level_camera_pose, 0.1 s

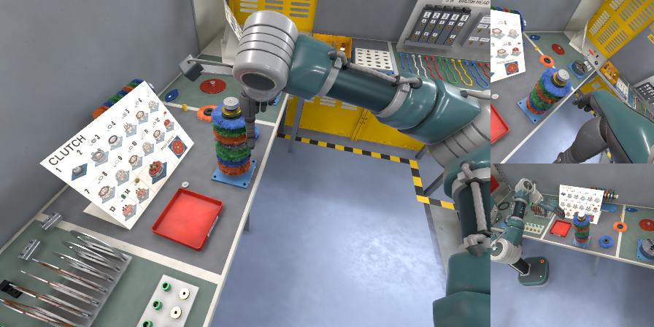R 13 322 395, 1 100 0, 2 0 100, 96, tips 15 -12 123, 21 106 124, 4 106 125, -13 107 122, -28 104 102. Base. Head -3 49. Camera 691, 0 75 66, 100 0 0
R503580349501600500502500600096t500500500i500500500m500500500r500500500l500500500 B500500500 E500500

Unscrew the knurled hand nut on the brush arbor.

B500499501
